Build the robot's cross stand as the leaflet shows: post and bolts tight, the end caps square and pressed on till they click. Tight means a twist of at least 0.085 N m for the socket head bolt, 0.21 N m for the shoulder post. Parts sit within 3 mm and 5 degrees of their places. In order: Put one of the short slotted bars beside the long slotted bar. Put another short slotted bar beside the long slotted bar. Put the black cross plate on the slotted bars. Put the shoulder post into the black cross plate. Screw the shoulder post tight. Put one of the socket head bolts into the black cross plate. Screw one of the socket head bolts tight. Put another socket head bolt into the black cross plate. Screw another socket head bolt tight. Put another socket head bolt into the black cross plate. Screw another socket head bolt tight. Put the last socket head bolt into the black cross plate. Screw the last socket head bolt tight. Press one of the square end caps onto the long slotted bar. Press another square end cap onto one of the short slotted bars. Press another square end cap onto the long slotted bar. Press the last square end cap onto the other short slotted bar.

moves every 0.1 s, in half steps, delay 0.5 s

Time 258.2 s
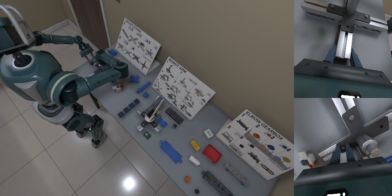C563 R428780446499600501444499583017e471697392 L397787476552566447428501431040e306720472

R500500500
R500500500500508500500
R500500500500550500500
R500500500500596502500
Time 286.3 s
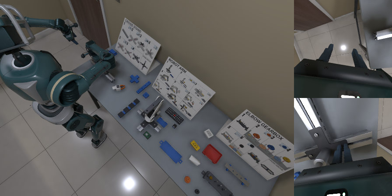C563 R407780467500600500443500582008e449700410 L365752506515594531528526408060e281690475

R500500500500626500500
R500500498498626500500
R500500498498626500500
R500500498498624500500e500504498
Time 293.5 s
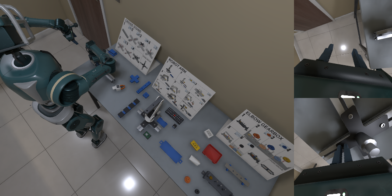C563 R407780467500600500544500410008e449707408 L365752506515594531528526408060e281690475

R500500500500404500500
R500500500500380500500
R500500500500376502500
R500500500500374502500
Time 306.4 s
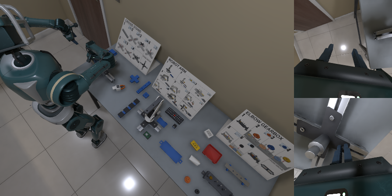C563 R407780467500600500400500507008e449699410 L365752505515594531528526408060e281690475

R500500500498626500500
R500500500498626500500
R500500500500624500500
R502500500500626500500
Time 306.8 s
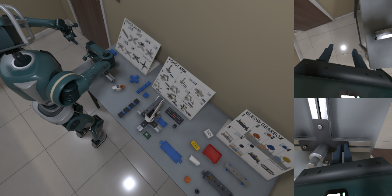C563 R407780467500600500419500559008e449700410 L365752506515594531528526408060e281690475

R502500500498626500500
R500500498498626500500
R500500498498626500500e500502500
R500500498498626500500
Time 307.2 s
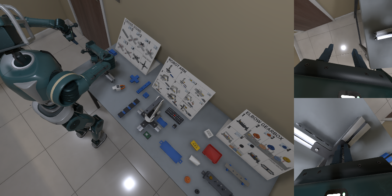C563 R407780467500600500496500600008e449701410 L365752506515594531528526408060e281690475

R500500498498626500500
R500500498498624500500
R500500498498624500500
R500500498498626500500
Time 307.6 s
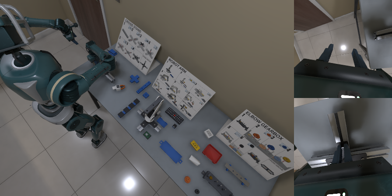C563 R407780467500600500576500565008e449703409 L365752506515594531528526408060e281690475

R498500498500626500500
R498500498500622500500
R498500498500610502500
R498500500500570502500
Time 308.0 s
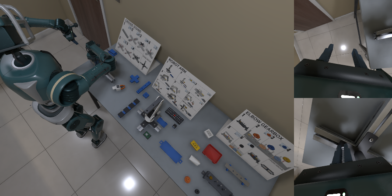C563 R407781467500600500598500482008e449704409 L365752506515594531528526408060e281690475

hold
R498500500498506500500
hold
hold
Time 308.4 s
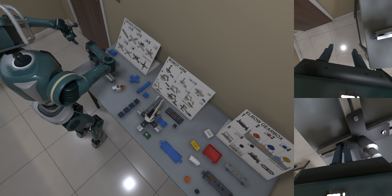C563 R407781467501600500548500412008e449706408 L365752506515594531528526408060e281690475

R498500500500526500500
R498500500500550500500
R498500500500542502500
hold
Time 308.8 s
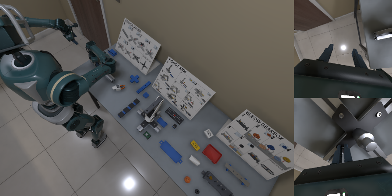C563 R407781467500600500519500402008e449707407 L365752506515594531528526408060e281690475

hold
hold
R500500500500500500511
hold
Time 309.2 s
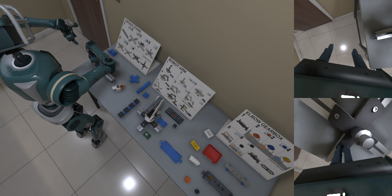C563 R407781467501600500502500400008e449708407 L365752506515594531528526408060e281690475

hold
hold
R500486500
R500464500
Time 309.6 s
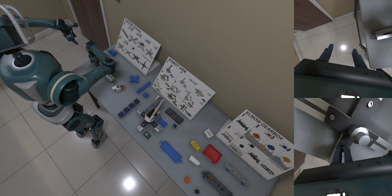C563 R407781467500600500495500400008e449708407 L365752506515594531528526408060e281690475

R502436500
R504412498502498498500
R515406493506486495536
R531414485511466493500
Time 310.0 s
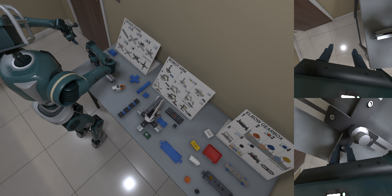C563 R407780467500600500495500400019e449708407 L365752506515594531528526408060e281690475

R552436477519448488500
R566456472525434484500
R569470468526428482500
R565474468527430484500
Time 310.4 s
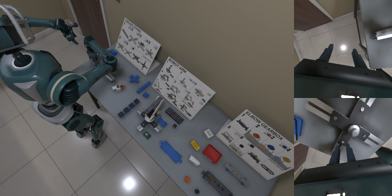C563 R407766467501600501496501400021e452703407 L365752506515594531528526408060e281690475

R552478475521442486500
R537484483515458491500e537482448
R521492490509476493500e521484470
R510496495504490498500e509490487
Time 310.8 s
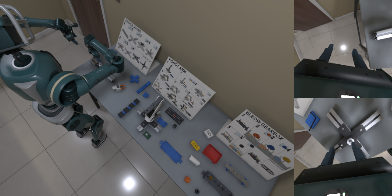C563 R419753462507598517535514407055e464694400 L365752506515594531528526408060e281690475

Re502502496
hold
hold
hold
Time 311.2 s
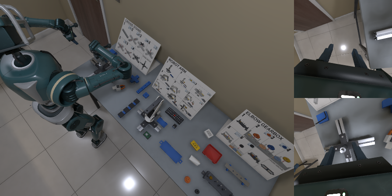C563 R428749457506594533568521430055e476689386 L365752506515594531528526408060e281690475

B500501497
B499502488
B497505475
B495508462
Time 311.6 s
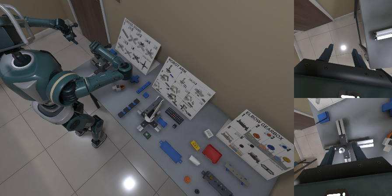C563 R429749456505594534570521432055e478689384 L365752506515594531528526408060e281690475

R500500500 B494510450
B493512439
B492514431
B491515425
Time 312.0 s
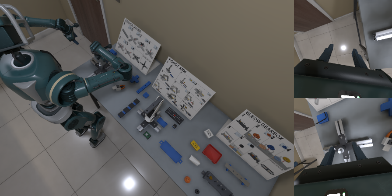C563 R430749455506594534568521430055e477689383 L367752505516594531526526407060e282690476

B491516422
B491516420
B491516422
B492515426
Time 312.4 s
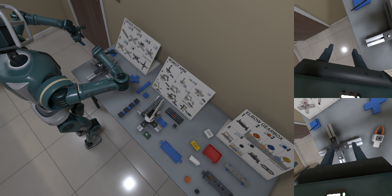C563 R438749443511594533557521420055e474689366 L383752502520594528512526404060e294690485

B492514432
B493512440
B494510450
B496508463
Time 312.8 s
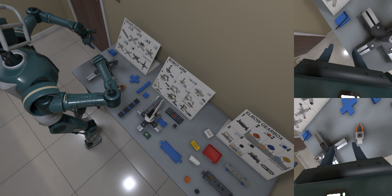C563 R446749423518594529537521410055e464689340 L406752493526594523490526404060e315690497

B497505476
B499502489
hold
hold
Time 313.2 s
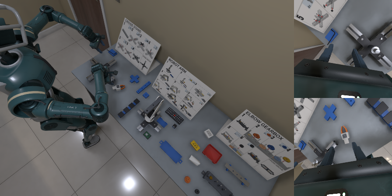C563 R449749405523594525520521404055e450689320 L423752482530594517472526408060e335690503

hold
hold
hold
R508510481501494492500 L495502492494480497492
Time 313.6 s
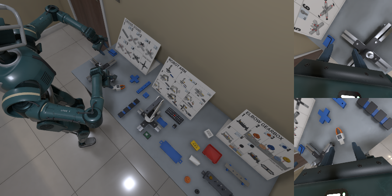C563 R449749400525594524514521403055e444689312 L428752478531594515466526410060e344690504

R518522460504486482500 L492504483485456493500
R528536433505478471500 L487506471477432490500
R535544417507472463500 L485506465471416489500
R538550406508466457500 L481508464467408487500
R536548408508466457500e445516384 L483508465469410487500
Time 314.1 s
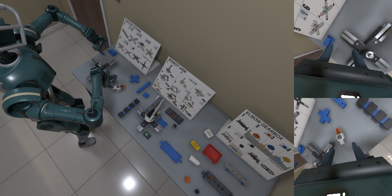C563 R449749400525594524514521403055e444689313 L428752478531594515466526409060e343690504

R526534433505476469500 L488506475477436490500
R515518463502486482500 L493504487488464495500
R508510481503492490500 L495502494492478499500
R507510483503494492500 L497502494494482499500
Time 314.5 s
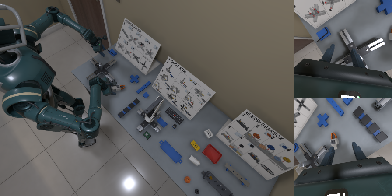C563 R455756387538587531531520407055e440692297 L425753473530594514510512401052e343693504

R508510481501494492500 L497502492494482499500e502498500
R508510481501494492500e478516478 L497502492494482497500e502496500
R505508488503494492500e465542471 L497502492494482497500
R507510485503494492500e449564465 L495502492494482499500
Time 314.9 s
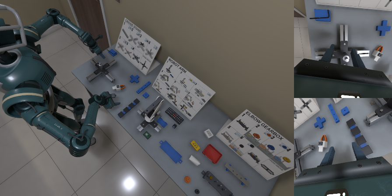C563 R460763373550576542552513415055e432694280 L423754467530594512554494416052e343696503

R508508481501494492500e441568465 L495500492494484499500
R510508477501494490500e437564470 L497500494494482499500
R510512477503492488500e435560474 L495502492494478497500
R512516473503492488500e432556476 L495504490492472497500
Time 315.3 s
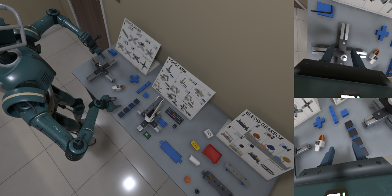C563 R462765370552572546557511418055e428696275 L422754466530595512565489425052e343696503

R513520469503492486500e432548478 L493504487490468497500
R513520467503490486500e440534481 L493504485488466497500
R513520467503490486500e450522484 L493502485488464495500
R511522471503490486500e461516488 L493504485486460495500
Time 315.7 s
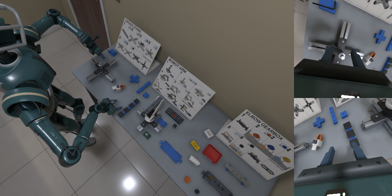C563 R463767366554568549561509421055e417709269 L421755464530595511573485434052e343696503

R506534479501494490500e468524499 L490506477479442494500
R505540488501496494500e474528506 L487506471475426492500
R502528496 L488506473479434492500
L490504481486452495500
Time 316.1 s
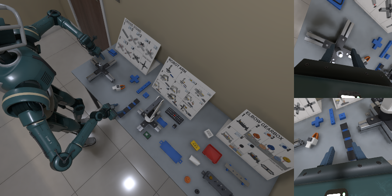C563 R465771360556562554567504426055e403719264 L420755462529595511586479453052e343698503

L495502492492476497500
hold
hold
R500502500 L500502500498500502500
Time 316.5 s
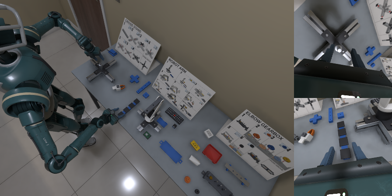C563 R467777355558557558571500430055e397723263 L418756457530595509595471494052e343701502

R500512500500502500500 L502510498497500512500
R500524502e487524511 L504518498494500523500
R500526502e485524511 L504526496491500533500
R498520500e487520511 L502528498489500535500
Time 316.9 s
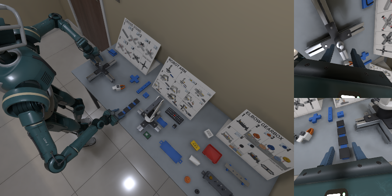C563 R467779355558557558571500430055e396724263 L417757455530595509593469517052e343703501

R498518500 L502526498491500529500
R500518500 L502524498494500519500
L500528500497500510500
R500504500 L500536500
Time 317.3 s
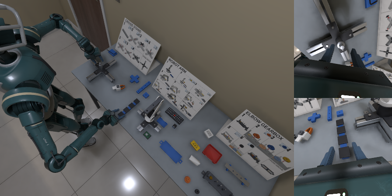C563 R467781355558557558571500429055e395726265 L417759455522597507596477517052e346703500

L500540502
L500536500
L500522500
L500508500500500500500
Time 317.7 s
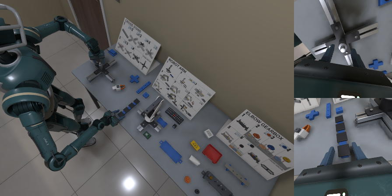C563 R467785355558557558571500429055e393729266 L417764454502600500598498518052e353705497

hold
hold
R500500500500502500472 L500500500500500500464
hold
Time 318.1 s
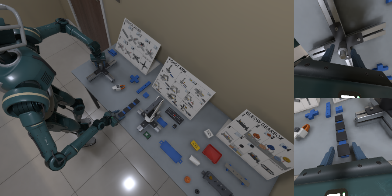C563 R467786355558557558571500429055e392730267 L417772454500600500598500518052e354708496

hold
hold
hold
hold
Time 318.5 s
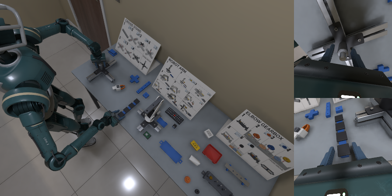C563 R467786355558557558571500429055e392730267 L417773454500600500598500518052e354709496

hold
hold
R500472500e499492492 L498490502
R500444504498500502500e505482488 L496480504
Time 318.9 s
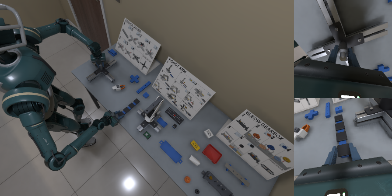C563 R467786355559557558570500429038e392730267 L417773454500600500598500518029e354709496

R496438520499508514500e516490501 L487478513
R490450539501520528500e524516526 L482482518
R484476564500532544500e532552565 L480496518
R477496582499540556500e539572603 L487496513
R472506595500546566500 L495502507
R467506599501548572500 L498506502
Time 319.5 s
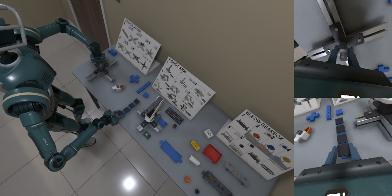C563 R467780356558558557570500429037e392729265 L417772455499600500598501518029e353708496

R465504604501550572500 L500506500
R465504606499550572500
R464502608499550572500e542500649 L500498500
R462500608499548572500e546478626
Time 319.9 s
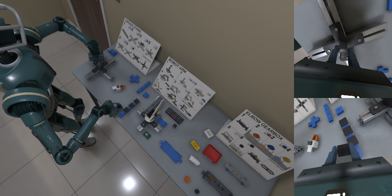C563 R464774368550573546551518416037e398737278 L413772458500600500598500518029e349707498

R464498608501550572500e535470619
R466496608500550570500
R467494605500548568500
R471494597500544562500
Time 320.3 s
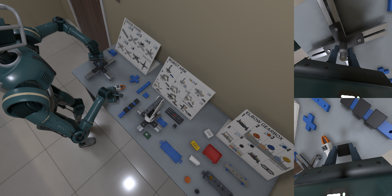C563 R457775389521592533504533406037e408746310 L413773458500600500598500518029e348707498

R479494574500534548500
R484496550501524530500
R494500525501512514500
R499500508
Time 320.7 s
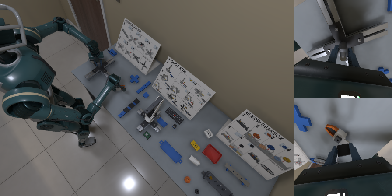C563 R449775412483593532455522413037e415741336 L413773458500600500598500518029e348707498

R500500500
R500500500500500500500
hold
R500500500
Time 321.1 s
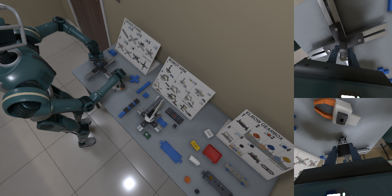C563 R444774428460583539431501428037e415734352 L413773458500600500598500518029e348707498

R500502498
R500518498
R500538498
R500554500
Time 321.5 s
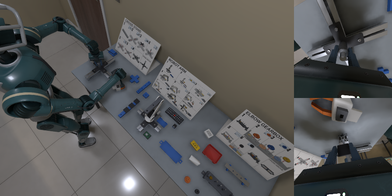C563 R444774429459582540430500429037e415734353 L413773458500600500598500518029e348707498

R500558500
R500550500
R500538498
R500522498
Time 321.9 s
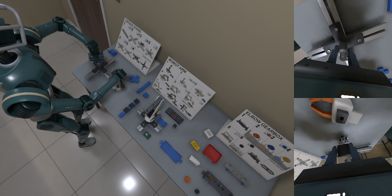C563 R444776429459582540430500429037e415734353 L413773458500600500598500518029e348707498

hold
hold
hold
R496498502
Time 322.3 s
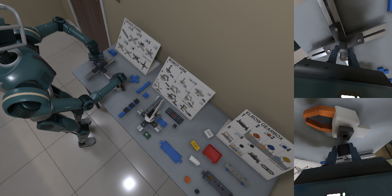C563 R444787429459582540430500429037e414734354 L413773458500600500598500518029e348707498

R493498507500498500500
R491498509
R491498509
R491500509
R491500509
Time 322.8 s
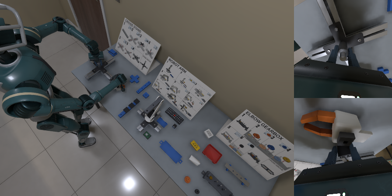C563 R444789429459582540430500429037e414734354 L413773458500600500598500518029e348707498

R495498507
hold
hold
hold
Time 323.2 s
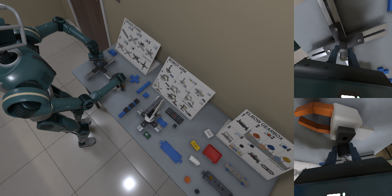C563 R442789431459582539430500428037e414734355 L413773458500600500598500518029e348707498

hold
R493498507
R487498511
R483498516
R482498518
R478498520
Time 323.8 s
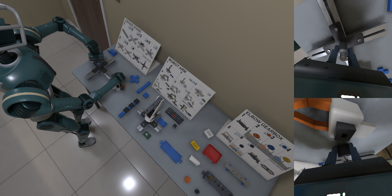C563 R441789432459582539430500428037e413734355 L413773458500600500598500518029e348707498

R476498522
Re485504513
hold
R489498509
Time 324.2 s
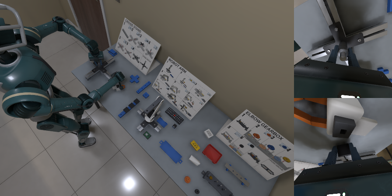C563 R440789433460583539430500429037e413734356 L412773459500600500598500518029e348707499

R498498500
R507498491
R513498487
R511498489
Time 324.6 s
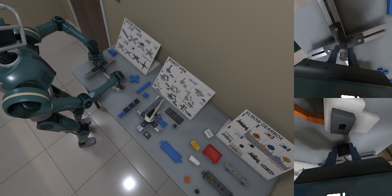C563 R439789434461583539430500429037e412735357 L412773460500600500598500518029e347707499

hold
hold
R500500500
hold
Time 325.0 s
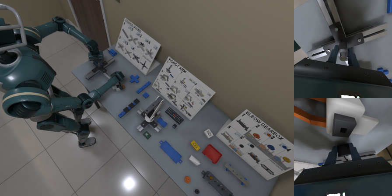C563 R440789433460583539430500429037e412735356 L413773459500600500598500519029e348707499

hold
hold
R500500498500500500518
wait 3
R500498500
R506478495
